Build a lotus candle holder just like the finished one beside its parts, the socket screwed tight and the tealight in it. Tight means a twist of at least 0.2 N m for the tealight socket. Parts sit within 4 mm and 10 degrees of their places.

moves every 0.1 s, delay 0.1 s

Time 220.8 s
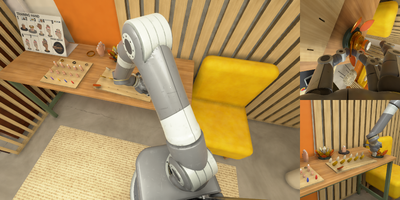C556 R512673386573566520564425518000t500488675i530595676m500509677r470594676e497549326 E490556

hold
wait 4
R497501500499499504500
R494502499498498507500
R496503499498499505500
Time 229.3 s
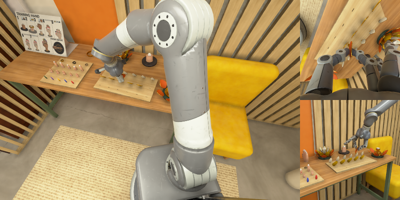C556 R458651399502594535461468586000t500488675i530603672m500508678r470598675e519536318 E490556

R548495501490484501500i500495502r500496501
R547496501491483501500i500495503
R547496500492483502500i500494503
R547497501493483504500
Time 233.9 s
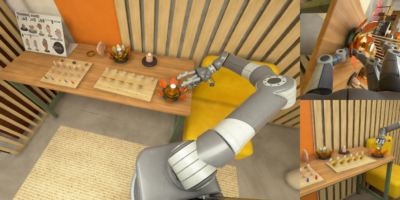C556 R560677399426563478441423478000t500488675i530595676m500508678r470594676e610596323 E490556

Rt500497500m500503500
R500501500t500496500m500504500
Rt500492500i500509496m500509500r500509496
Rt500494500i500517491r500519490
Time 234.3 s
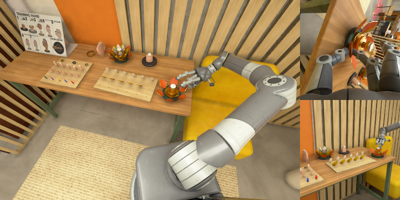C556 R560677399426563478441423478004t500484675i530595676m500511678r470594676e610596323 E490556

Rt500497500i500517490
R501500500i500516489r500516490
R508494502i500515489r500513490
R515488504r500511491
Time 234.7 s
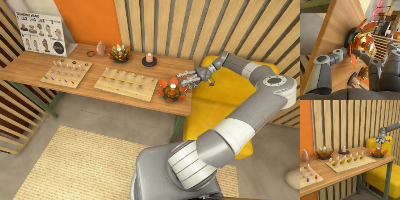C556 R560677399426563478441423478015t500480676i530615665m500518678r470615665e609596323 E490556

R516482505i500507494
R512476505498502499500r500504497
R502466506492508496500
R491460508486515493500e489468498
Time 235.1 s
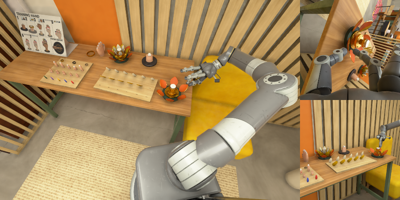C556 R566667401426564479439423482015t500480676i530624658m500518678r470625657e607590323 E490556

R479470507482520490500e487465497
R471482505480524488500e484463497
R466491503480526488500
R463495501482527487500
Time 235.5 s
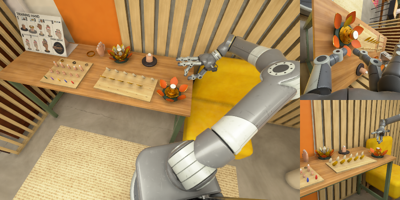C556 R557655404431570483428435525015t500480676i530624657m500518678r470625657e600574322 E490556

R460498499484528487500
R456500498486529487500
R455502497488530487500
R453502496491530487500
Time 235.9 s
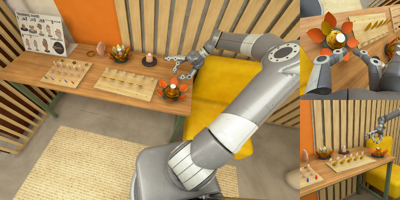C556 R538654404441580493438461568015t500480676i530624657m500518678r470625657e587556319 E490556

R452503495493530487500
R453504494497528488500
R454505493500527488500
R458505492502524489500
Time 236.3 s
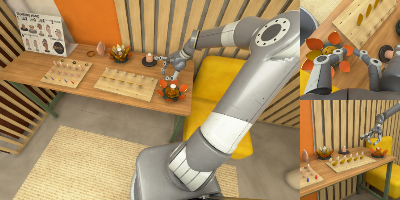C556 R518656402458590508469478592015t500480676i530624657m500518678r470625657e564539315 E490556

R463504493504519491500
R468504494504516492500e459483486
R472504494505515492500e465487488
R473504494506513493500e468490489
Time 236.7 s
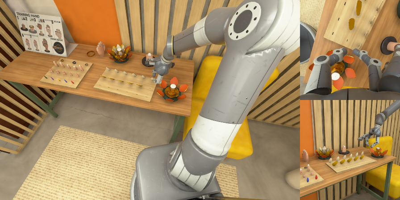C556 R503657399475594522495476597015t500480676i530624657m500518678r470625657e546532310 E490556

R474504493506512494500e468492490
R476504494506511494500e468494490
R478504494506510494500e470495491
R479504494506509494500e471496492
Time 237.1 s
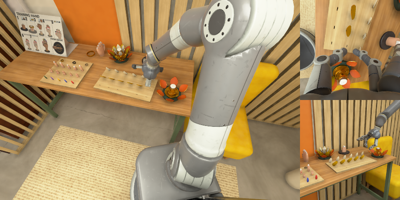C556 R492658397488593534510467594015t500480676i530624657m500518678r470624657e532529307 E490556

R479504494506508494500e472498493
R479504494507508493500e473500494
R479505493508509493500e474501496
R479506492509509493500e473503498
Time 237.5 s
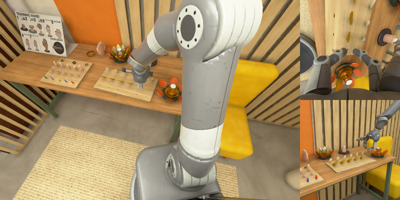C556 R483660394502590543518457588015t500480676i530624657m500519678r470624657e520530306 E490556

R481508494509508493500
R486511497508506494500
R492512501506504495500
R498512504
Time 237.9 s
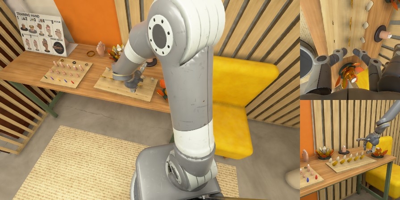C556 R476663393514584553523445580015t500480676i530624657m500518678r470624657e510533308 E490556

R501510504
hold
hold
R500501500
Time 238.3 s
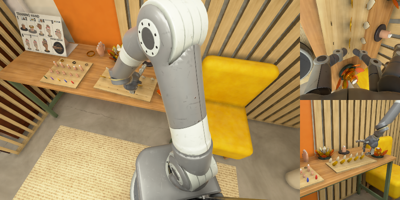C556 R476666394516583554523444579015t500480676i530624657m500518678r470624657e508534310 E490556

hold
R501505502
R503511505500500501500
R503517508
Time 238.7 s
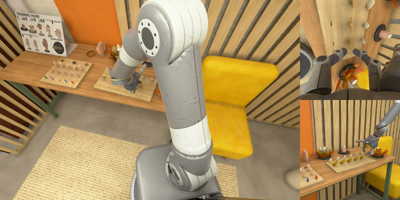C556 R477667395516583554523444579015t500480676i530624657m500518678r470624657e508535311 E490556

R503519510
R503518510t500504500m500494500
R503515509
R502512507t500504501m500494500
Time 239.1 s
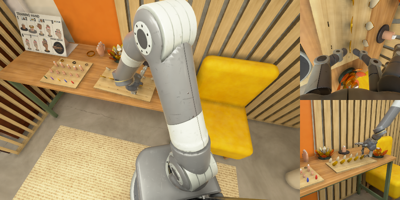C556 R478674399516583554524444579012t500481676i530624657m500516678r470624657e505539317 E490556

R501506503t500504500m500494499
Rt500505500m500494500
Rt500505500m500495500
Rt500505500
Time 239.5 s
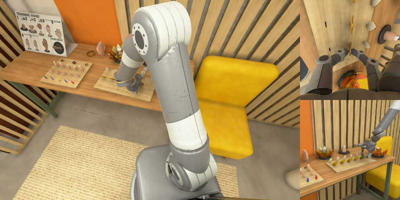C556 R478676400515583554524444579001t500486676i530624657m500510678r470624657e504540318 E490556

Rt500501499m500497498
Rt500504498i500497503m500491496r500498502
R501497500t500507496i500493506m500485493r500494505
R502488500499499500500t500509496i500493506m500485493r500491507
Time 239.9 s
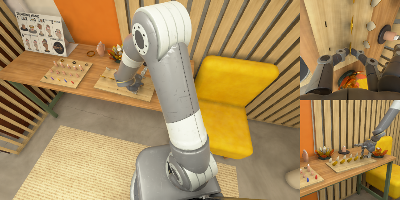C556 R478676400515583554523444579000t500487676i530623658m500508678r470624658e505540318 E490556

R506483501496497501500t500509496i500492506m500485493r500492507
R513484502492495502500i500492506r500492506
R519488503489493502500i500492506r500492506
R521490503488491502500i500492505r500492505
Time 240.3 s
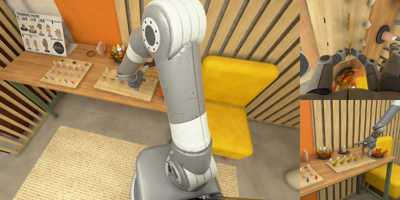C556 R482669401511587548520451585000t500488675i530614666m500508678r470614666e515535315 E490556

R521492503488490502500i500492505r500492505
R521492503488489503500i500492505r500494504
R521492503488488503500i500492505r500493504
R523492504489486503500i500492504r500495502
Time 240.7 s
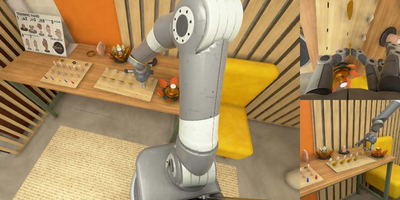C556 R491665401502594533506467594000t500488675i530604672m500508678r470605672e531534317 E490556

R524492504489484503500i500495502r500498501
R526491504489483504500i500497501r500497501
R528491503489481504500i500496501r500496502
R529490504489478505500
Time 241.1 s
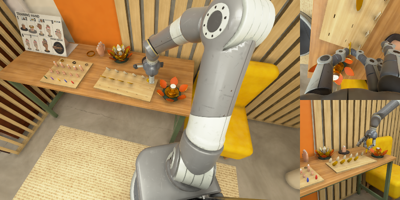C556 R502660403492598517483482597000t500488675i530597675m500508678r470600674e547537320 E490556

R530490504490475506500e544518511
R532491504491473506500r500497501e544521511
R534491504492472507500
R533491504494470509500
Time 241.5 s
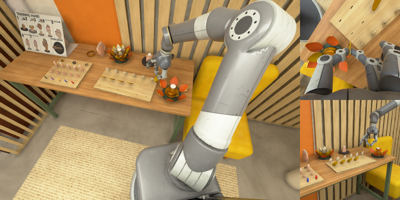C556 R515655404481598498448492585000t500488675i530594676m500508678r470596676e564546325 E490556

R532492504496469510500
R531493504498468510500e527525511
R530494503499467511500e530531511
R530495503501466512500e531534511
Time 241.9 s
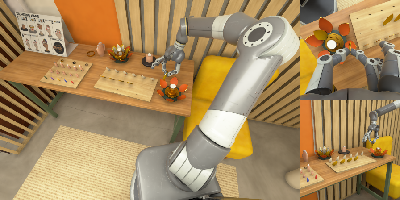C556 R529651405472594482416484551000t500488675i530594676m500508678r470595676e577557329 E490556

R529496503502466513500e531539511
R526498503504467513500e526537510
R524500502505468513500e520534509
R523502501506468513500e513528509
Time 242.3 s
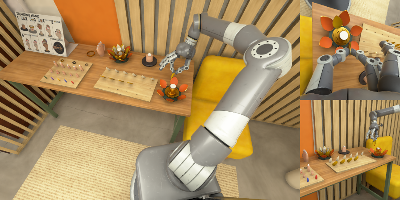C556 R541648406465589471406465503000t500488675i530594676m500508678r470595676e589573332 E490556

R521506502507468514500e509527509
R518515501508468515500e509529509
R516527500509468515500e509531509
R510535499507476511500e507527507
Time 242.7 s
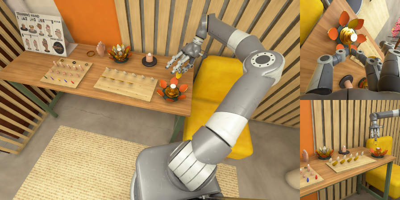C556 R549652407462585464427448455000t500488675i530594676m500508678r470595676e594586336 E490556

R502537498503488506500e505521505
R497531496501496502500e504514503
R496522496e504507499
R497512497e504505498
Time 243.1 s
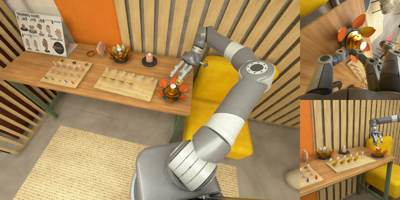C556 R550666406461583461441445441000t500488675i530594676m500508678r470595676e596594337 E490556

Re501499499
hold
R500501500
hold
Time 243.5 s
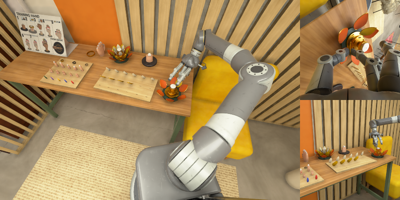C556 R550668405461584461441445441000t500488675i530594676m500508678r470595676e597595337 E490556

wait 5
R501502500
R501503500501499500500
R499504500
R497504499
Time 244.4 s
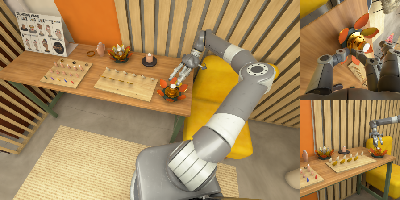C556 R550669405462584462441446440000t500488675i530594676m500508678r470595676e597595337 E490556

R497505499
R498505500
R499505500
R500504499
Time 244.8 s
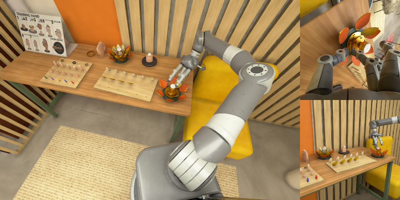C556 R549670405462584462441446440000t500488675i530594676m500508678r470595676e597596337 E490556

R500504499
R500504500
R499503500
hold
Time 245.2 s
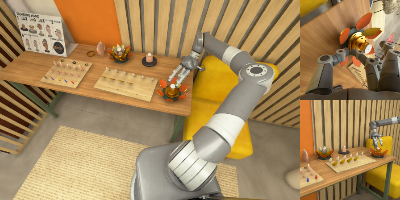C556 R549672405462584462441446440000t500488675i530594676m500508678r470595676e597596337 E490556

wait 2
Rt500505498m500493497
R500501500t500499500m500499500
Rt500498500m500501500
Rt500497500m500502500
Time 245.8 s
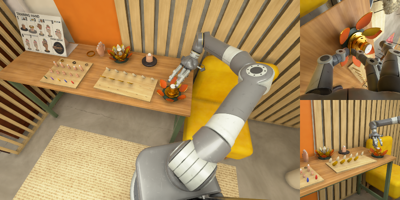C556 R549671405462584462441446440000t500487676i530594676m500509678r470595676e597596337 E490556

Rt500496500m500504500
Rt500493500i500509496m500509500r500509496
Ri500519490r500519490
Rt500497500i500518490r500520489
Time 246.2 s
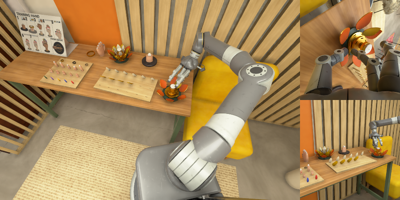C556 R549672405462584462441446440012t500481676i530602672m500516678r470603673e597596337 E490556

R500499500i500516490r500515490
R504492503i500513491r500509493
R507484507500501500500i500511492
R507479509500503499500i500507494r500506495e495490501
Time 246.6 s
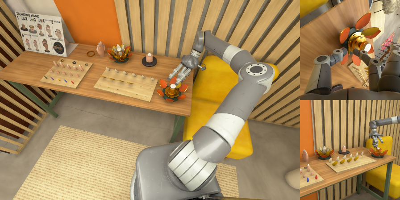C556 R550668407461584462441446440015t500480676i530622660m500518678r470616664e596594337 E490556

R504477508499507498500
R493478503497517496500r500505496
R481481499496526494500i500503497r500505496
R476485496496530493500i500504496r500505496e509477479
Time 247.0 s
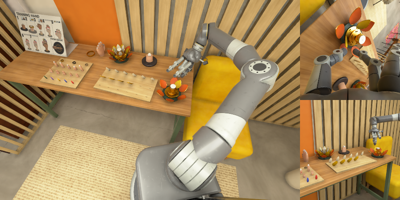C556 R547658409458585469425448459015t500479676i530621660m500518678r470621661e597589334 E490556

R473489495497531493500r500504496e503464478
R471491494497532494500e495454477
R470493494497533494500i500503497e487450477
R469496494498533494500e486455478
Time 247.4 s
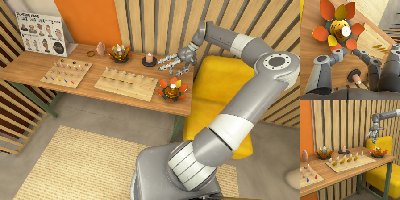C556 R535653407456589485410456503015t500480676i530621660m500518678r470624657e595571326 E490556

R469498494499532495500e487462479
R468498493499532495500i500503497e484465480
R466499493500532495500e476463482
R464500493501531495500e469462485
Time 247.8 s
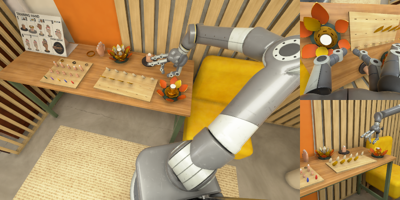C556 R521652404462592504419465547015t500480676i530620661m500518678r470625657e587555318 E490556

R464502493501531496500i500503497e461462487
R464503493502530496500e453463488
R463503493503529496500i500503497
R465503493503526497500i500503497
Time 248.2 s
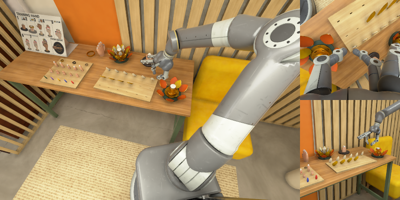C556 R505653402474594521447468579015t500480676i530618662m500518678r470625657e567540314 E490556

R468504494503522498500i500503497
R471504495503520498500i500503497
R472504495504519498500i500504497e461489494
R471504495505517497500e468493497
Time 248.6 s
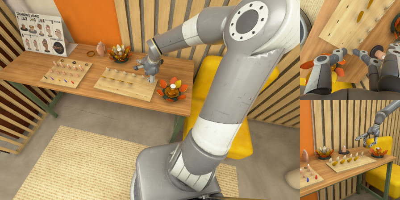C556 R492654400486594531474466590015t500480676i530616664m500518678r470625657e547533312 E490556

R471505495505517498500e471496501
R470506495505517498500i500505496e472499503
R469507495506516498500i500505496e473502506
R468507495506516498500i500504496e475505510
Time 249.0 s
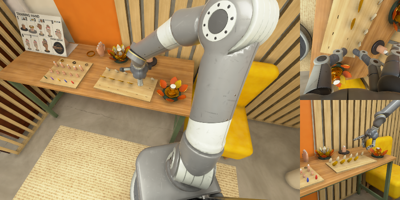C556 R479656398498591540497460591015t500480676i530622659m500518678r470625657e535533314 E490556

R465508495508517498500e474509516
R459511495510518498500i500503497e470515523
R460513496510516498500i500503497e467519524
R471514500508512498500e468516517
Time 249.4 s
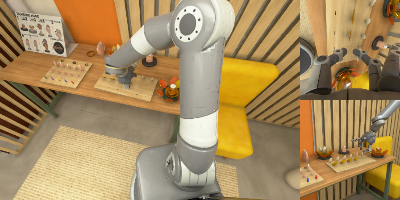C556 R463660396512586550519448584015t500480676i530621660m500518678r470625657e522539324 E490556

R484515504506507499500
R494514506
R500511505i500503497
hold
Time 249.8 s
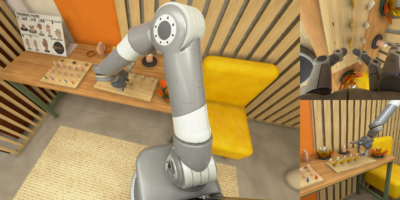C556 R459666398516583554523444579015t500480676i530620661m500518678r470625657e515544328 E490556

hold
R500501500i500503497
hold
Ri500503497
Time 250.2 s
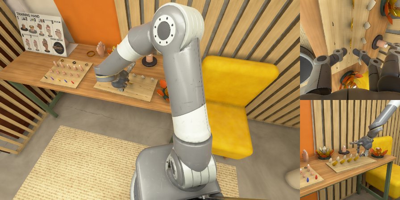C556 R459666398516583554523444579015t500480676i530619662m500518678r470625657e515544329 E490556

R501501500i500503497
R502506504i500503497
R504513510i500503497
R504518512500499501500i500504496
